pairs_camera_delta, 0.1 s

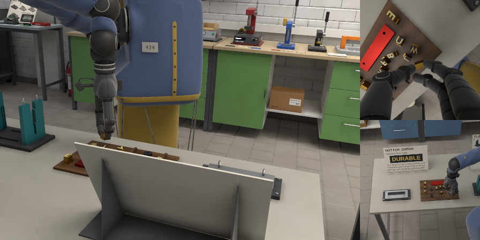R -224 29 1079, -4 94 34, -33 -33 88, 4, tips 0 -22 177, 15 16 181, -15 -7 164. Base. Camera 1358, 4 -94 -35

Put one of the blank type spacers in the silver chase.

position x=-14 y=-4 z=+4 rotation rx=-0.4 ry=+19.6 rz=+7.4 grip=-4 thumb thumb_x=+0 thumb_y=+4 thumb_z=-1 index index_x=+0 index_y=-3 index_z=+0 middle middle_x=+0 middle_y=+0 middle_z=+0 | base forward=+0 left=+0 turn_left=+0.0
